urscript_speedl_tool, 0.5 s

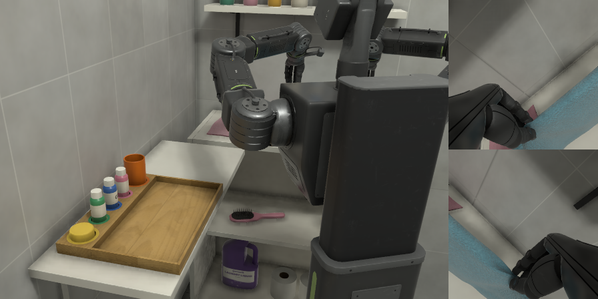R 469 347 1387, 0 100 0, 17 0 98, 3, tips 14 27 105, 19 42 105, 3 42 105, -11 38 102, -23 40 92. L 263 346 1425, 0 100 1, -17 1 -98, 2, tips 13 -28 105, 18 -43 106, 4 -42 106, -11 -39 102, -23 -39 92. Base. Camera 538, 1 39 92, 100 -2 0

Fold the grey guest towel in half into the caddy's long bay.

speedl(in_tool([0.136, -0.070, 0.000, -0.01, 0.01, -0.32]), a=5) # right
rq_move(255) # right
set_thumb([0.000, 0.000, 0.000]) # right
set_index([0.000, 0.000, 0.000]) # right
set_middle([0.000, 0.000, 0.000]) # right
set_ring([0.000, 0.000, 0.000]) # right
set_little([0.000, 0.000, 0.000]) # right
speedl(in_tool([-0.129, 0.135, -0.001, 0.00, 0.00, -0.32]), a=5) # left
rq_move(255) # left
set_thumb([0.000, 0.000, 0.000]) # left
set_index([0.000, 0.000, 0.000]) # left
set_middle([0.000, 0.000, 0.000]) # left
set_ring([0.000, 0.000, 0.000]) # left
set_little([0.000, 0.000, 0.000]) # left
set_base([0.000, 0.000, 0.000])
